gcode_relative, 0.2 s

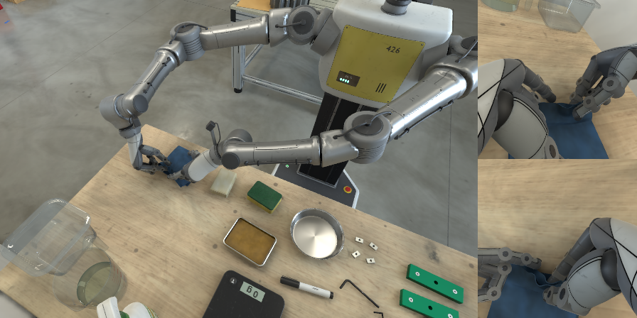R 598 -489 31, -39 64 -66, 81 -10 -57, 0, tips 17 39 135, 18 56 136, 6 47 80, -11 43 71. L 572 -446 37, -19 -78 -60, -98 10 18, 61, tips 10 2 134, 16 -103 136, 7 -47 80, -11 -44 71. Camera 948 -49 759, -54 -26 -80, -44 90 1

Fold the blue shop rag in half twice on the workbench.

T1 G91 G1 X1.0 Y-0.5 Z-1.3
T1 M100 (thumb) 0.2 2.8 0.3
T2 G91 G1 X0.0 Y0.0 Z0.0 A0.0 B0.0 C0.0 S60.5
